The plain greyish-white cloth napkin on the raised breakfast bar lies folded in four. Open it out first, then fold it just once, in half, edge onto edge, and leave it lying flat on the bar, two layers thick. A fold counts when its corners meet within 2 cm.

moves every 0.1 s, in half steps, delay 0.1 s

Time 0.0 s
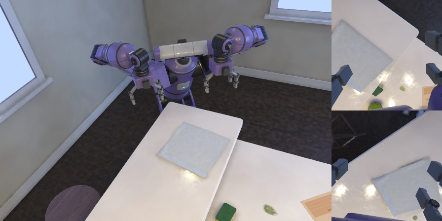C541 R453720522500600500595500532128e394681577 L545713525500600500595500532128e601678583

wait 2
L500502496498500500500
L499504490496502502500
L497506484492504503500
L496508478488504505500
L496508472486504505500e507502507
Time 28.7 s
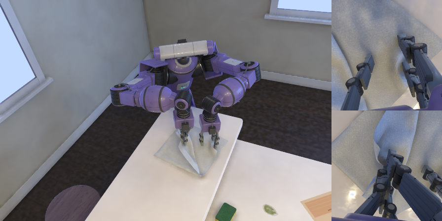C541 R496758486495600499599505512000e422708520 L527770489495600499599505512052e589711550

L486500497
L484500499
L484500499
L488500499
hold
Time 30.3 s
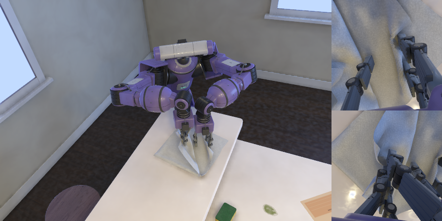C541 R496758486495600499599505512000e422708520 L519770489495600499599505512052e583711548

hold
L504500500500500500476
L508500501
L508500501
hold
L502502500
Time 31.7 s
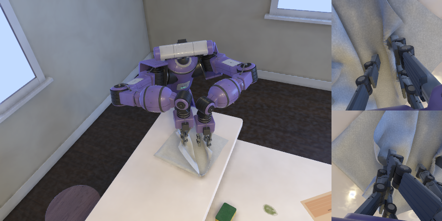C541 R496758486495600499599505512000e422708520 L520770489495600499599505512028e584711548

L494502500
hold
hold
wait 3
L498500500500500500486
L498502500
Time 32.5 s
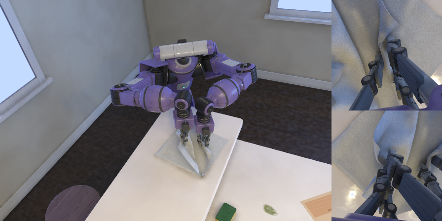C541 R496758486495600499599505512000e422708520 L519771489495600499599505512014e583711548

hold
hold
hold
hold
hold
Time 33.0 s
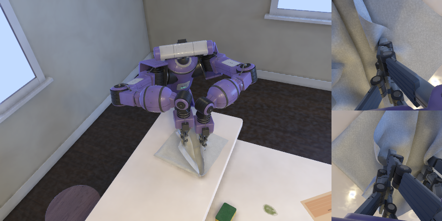C541 R496758486495600499599505512000e422708520 L519771489495600499599505512000e583711548

hold
hold
hold
hold
hold
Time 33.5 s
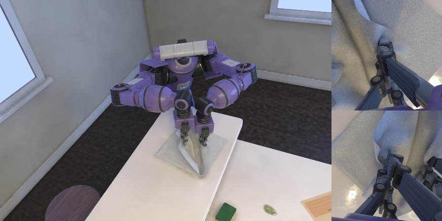C541 R496758486495600499599505512000e422708520 L519771489495600499599505512000e583711548

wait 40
L498502500
hold
L498502500
L500500500
L502498500
L502490500
L502482500
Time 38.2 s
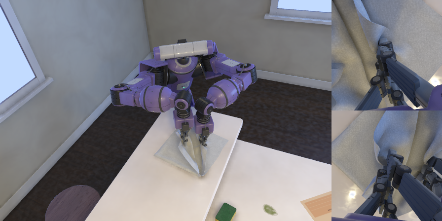C541 R496758486495600499599505512000e422708520 L519771489495600499599505512000e583712547

L504474500
L506470500
L504478500
L502492500
L500500500
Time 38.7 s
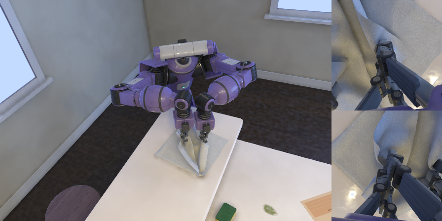C541 R496758486495600499599505512000e422708520 L520765489495600498599505512000e583709548

hold
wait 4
R490486495498502500500 L496484504498492500500
R479470488492504497500 L489466509496484500500e497472510
R471458486490504497500 L485454515496478500500e495462514
R467454487488504499500 L483450517496474502500
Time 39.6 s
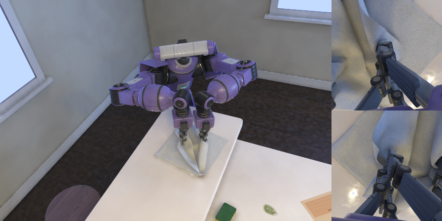C541 R494755485495600496599505510000e420707521 L519761489495600497598505517000e583706549

R465450483486504499500 L481448515494470504500
R463450481486504499500 L481448516494466505500
R461452483488506501500 L478448518493466509500
R461454485486506503500 L476450518493468511500
R463456485486504503500 L476454518493468511500
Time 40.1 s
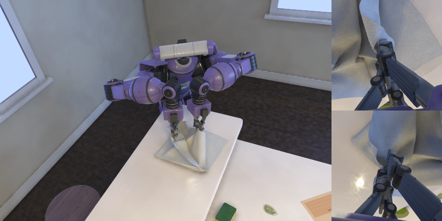C541 R484741481496599485600505505000e414704526 L514747494493599489589511544000e583697554

R465456485488504503500 L476454518491468511500
R463456485488506503500 L476454518491468511500
R463456485486506503500e484484519 L476454518493468511500
R463456485486504503500 L476454518493468513500
R463456485486504503500 L476454518493468513500e500466526
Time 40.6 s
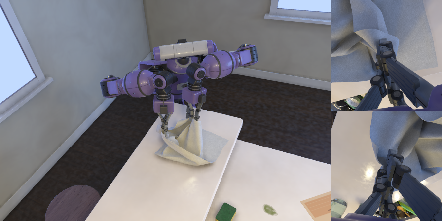C541 R473728476492596471600508499000e408700532 L507733500486597478567526570000e584688560

R467456487488506503500 L476454520493470513500
R469454487486506501500 L478454520493470515500
R471454490486506499500 L480454522495470518500
R473454492486506499500 L480454524494472520500
R475452492486508499500 L478452526494474522500
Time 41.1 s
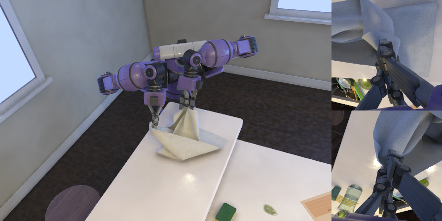C541 R464717473490592461600508494000e405699534 L501722505481593468542537583000e585681566

R477452492486508499500 L480452526496472522500e513494513
R477450492486508497500 L480452526496472524500e512502505
R477452492484506497500 L480454524496474524500e510504503
R476452494484506497500 L478454524496474522500e505494508
R476450494486506497500 L478452524494474522500e501492508
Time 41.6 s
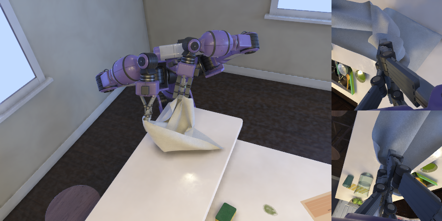C541 R458704471489586450599504487000e403697537 L496709512472586458511547588000e588679569

R476452494486508497500 L478452526494474522500e500494506
R479452492486508499500 L480454526496472522500e498498502
R479452492484508499500 L480452526496472524500e494496500
R477452492484506497500 L480454524496474524500e490494499
R476452494486506497500 L480454524494474522500e488494499
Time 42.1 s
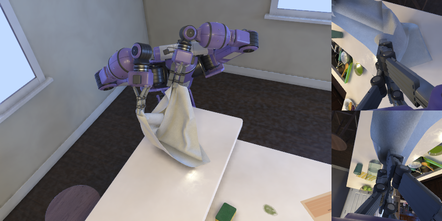C541 R451690469488579440598500480000e403695539 L490696519467578446478549584000e587677571

R476456494488506497500 L482458525494476520500e486488503
R482462495488506499500 L484464521497480518500e484490501
R486470495490504499500 L489470515497484514500e483496493
R490480497494504500500 L491480509497488510500e486496495
R494486498496502500500 L494488505500492506500e492494501
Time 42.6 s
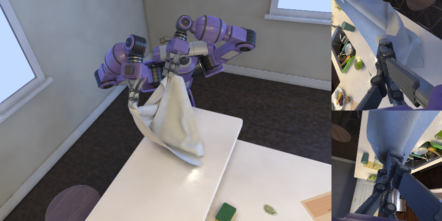C541 R446679468486572432597495475000e402694540 L486685525467569436452546575000e583676570

R498494498 L498494504500496502500
R500498500498500500500
hold
hold
hold
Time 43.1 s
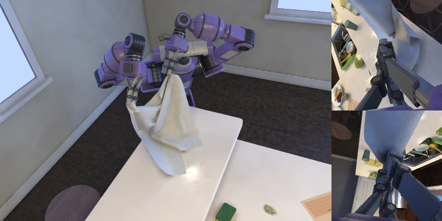C541 R445677468486571431596494474000e402693541 L485683526468568435448545573000e582675571

hold
hold
hold
hold
hold
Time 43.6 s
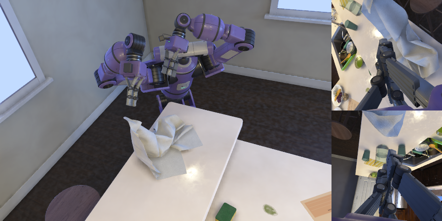C541 R445677468486571431596494474000e402694541 L485683526468568435448545573000e582675571

hold
hold
hold
hold
hold
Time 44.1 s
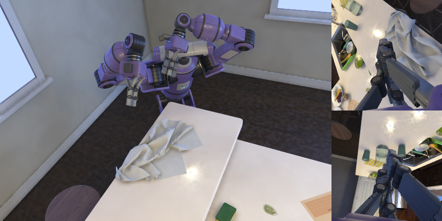C541 R445677468486571431596494474000e402694541 L485683526468568435448545573000e582675571

hold
hold
hold
hold
hold
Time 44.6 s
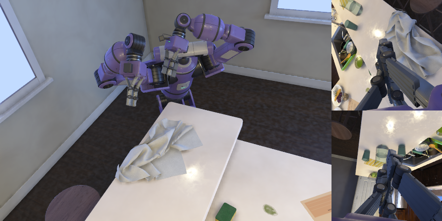C541 R445677468486571431596494474000e402694541 L485683526468568435448545573000e582675571

hold
hold
hold
hold
hold
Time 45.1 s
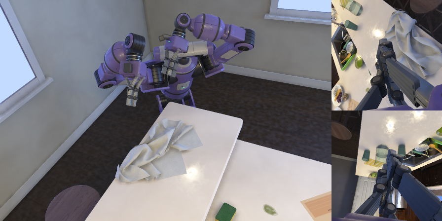C541 R445677468486571431596494474000e402694541 L485683526468568435448545573000e582675571

hold
hold
hold
hold
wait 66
R504510496503512490540 L502510496504498500540
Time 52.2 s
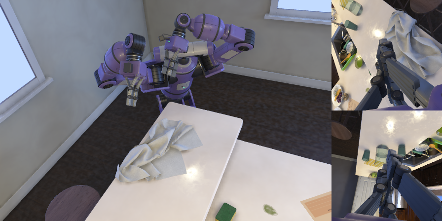C541 R445677468486571431596494474000e402694541 L485683526468568435448545573000e582675571

R510522495504524480540 L507520491508494501540
R517530491504532476540 L511526485512494501540
R519534491506538472540 L511530483514492499540
R521540490507544466540 L513534483516492499540
R521544490507548462540e513500489 L513536483516490499540
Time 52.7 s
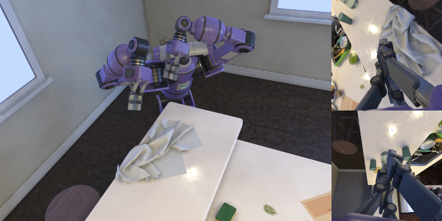C541 R448683466484576437586479453000e405694538 L487689523470573439445539574000e582676569

R523546490507548460540 L514538481518490499540
R523544492507548460540 L514538481518490499540
R523546490507550462535 L516540481518490501535
R525544490507550464500 L514538481516490501500
R527544490507550466500 L516542481518490499500
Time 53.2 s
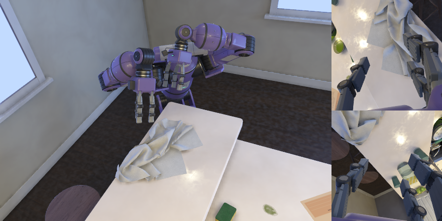C541 R454696464486585449543459420080e409695534 L490699518476583449438527574080e582680565

R525546492507552468500 L516542481518488497500
R525548492508554471500 L516544479516488497500
R525548492508556475500 L516546479516488497500
R527548492508558477500e519504485 L516548479518486497500
R529548492508558477500e517494493 L516548479518486497500
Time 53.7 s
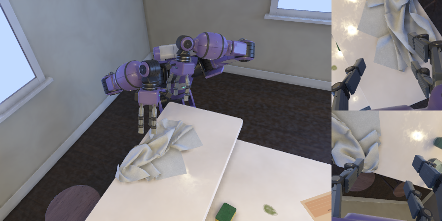C541 R461708461488591461487460409085e413698529 L495711513482590461431516570085e581685560

R527546494508556477500e517496491 L518548477518486497500
R527546494508556477500e517504487 L516546479516486495500
R529548492508558479500 L516548479516486495500
R527550492508558479500 L516548481516486497500
R527550494508558481500 L516548481516488497500
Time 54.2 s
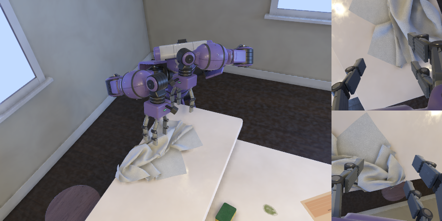C541 R469721459490596474433475430085e418698526 L499724507489596476422507562085e579691555

R522548496507558483500 L511548483514488497500
R520550498507558485500 L509548485512490497500
R518552499507560487500 L509548485510490497500
R518552499507562489500 L507548487508492497500
R518552499507562491500e511510491 L505548486508492497500e491514487
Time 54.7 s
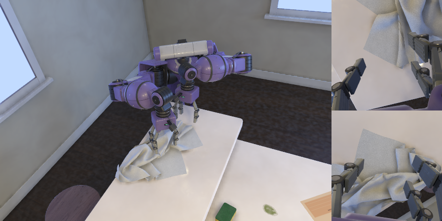C541 R476737458495599486402492482085e422704521 L502739502494599488415501553085e576699550

R516552499509560493500e513506491 L505548486508492497500
R516550501509560493500e511510491 L505546488508494497500
R518550501507558493500e507516491 L507546489508494497500
R516548499507556493500 L507544489508494497500
R512540501506548495500 L505538490506494496500
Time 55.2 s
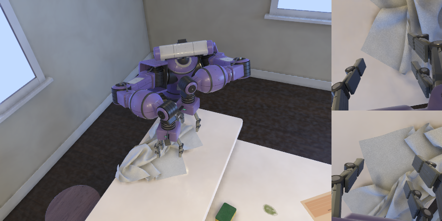C541 R480750458496600495406498533085e424706519 L504750499498600496412500548085e574703547

R510532501504538494500 L503530492504494496500
R508522501502526496500 L500520496
R504514500502516498500 L500512496502498500500
R502508500 L502506498
R502504500500502500500 L502502500500500500500
